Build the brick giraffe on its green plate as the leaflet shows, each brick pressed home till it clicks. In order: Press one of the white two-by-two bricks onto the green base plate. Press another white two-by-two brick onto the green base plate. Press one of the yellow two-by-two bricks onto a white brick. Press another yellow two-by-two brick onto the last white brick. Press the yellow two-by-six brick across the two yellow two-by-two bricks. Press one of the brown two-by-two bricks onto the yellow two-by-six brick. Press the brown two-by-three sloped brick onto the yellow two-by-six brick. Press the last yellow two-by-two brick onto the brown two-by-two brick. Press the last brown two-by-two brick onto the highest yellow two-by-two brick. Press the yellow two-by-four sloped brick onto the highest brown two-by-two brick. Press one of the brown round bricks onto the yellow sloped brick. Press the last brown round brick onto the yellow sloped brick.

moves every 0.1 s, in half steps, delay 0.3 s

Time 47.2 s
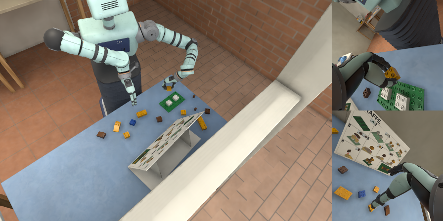C556 R471726424501600501534501406081t513490603i518589604m503589605e394651438 L523769474502600500599498511027t513483604i518444606m503443605e559736546

L517498485500468500500e494512510
L519498485500468500500
L519496485498468500500
L519496487498468498500
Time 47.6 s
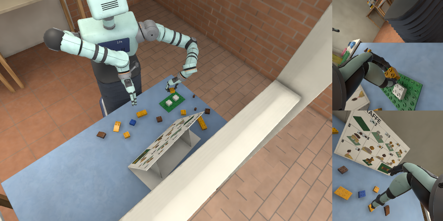C556 R471726424501600501534501406081t513490603i518589604m503589605e394651438 L528769470502600500594498535027t513483604i518444606m503443605e558737549

L516502489500472498500
L512508490500476498500
L506518494498484500500
L502524498498494500500
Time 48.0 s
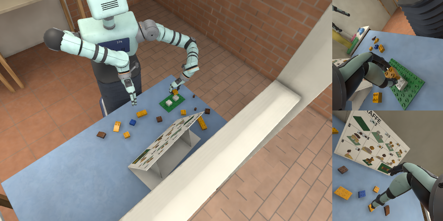C556 R471726424501600501534501406081t513490603i518589604m503589605e394651438 L533769467502600500582498557027t513483604i518444606m503443605e557738551

L500520500
L498512500
L496504502
hold
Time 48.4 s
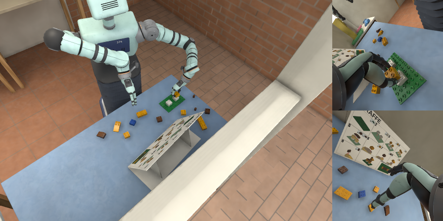C556 R471726424501600501534501406081t513490603i518589604m503589605e394651438 L535774466502600500577498564027t513483604i518444606m503443605e555742552

L498496502500498500500
hold
hold
L498498500502496500500
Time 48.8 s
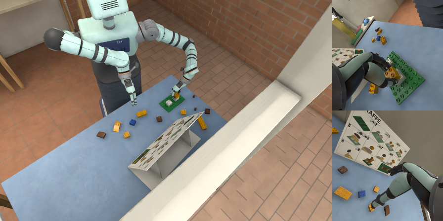C556 R471726424501600501534501406081t513490603i518589604m503589605e394650438 L535775466502600500577498564027t513483604i518444606m503443605e555742552

L496498500502490502500
L496498502502486502500e494510504
L498498502502486502500
L498498502
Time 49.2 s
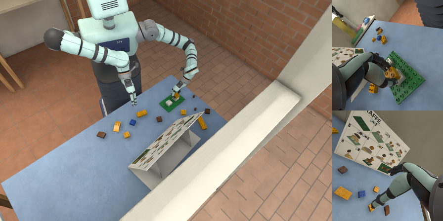C556 R471726424501600501534501406081t513490603i518589604m503589605e394651438 L535775465502600501575498566027t513483604i518444606m503443605e555742552

L498500502
hold
hold
hold
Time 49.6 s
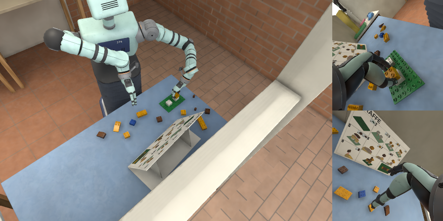C556 R471726424501600501534501406081t513490603i518589604m503589605e394650438 L535776466500600502569498572027t513483604i518444606m503443605e554743553

L496496502
L494496502
L496498500
L498500500500500502500
L498500502
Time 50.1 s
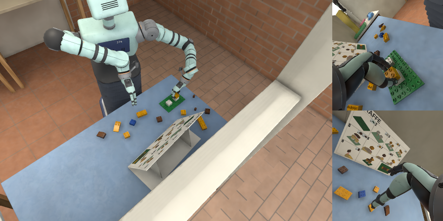C556 R471726424501600501534501406081t513490603i518589604m503589605e394650438 L535776466500600502570498572027t513483604i518444606m503443605e554743553

hold
L498500502
L498502502
hold
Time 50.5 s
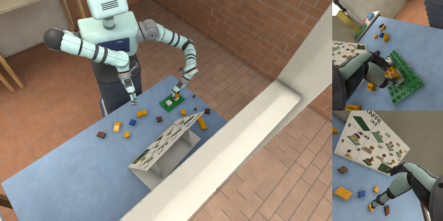C556 R471726424501600501534501406081t513490603i518589604m503589605e394650438 L535776466499600502570499572027t512483604i518444606m503443605e554744553

hold
L498500500
L498498500
L498498502
Lt503483496i499512496m501505499
hold
L500500502
hold
L498502502
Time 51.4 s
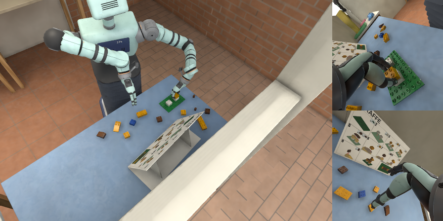C556 R471726424501600501534501406081t513490603i518589604m503589605e394651438 L535776466499600502570499572027t513483604i518444605m504443605e554744553

hold
hold
L498502502
L498504502
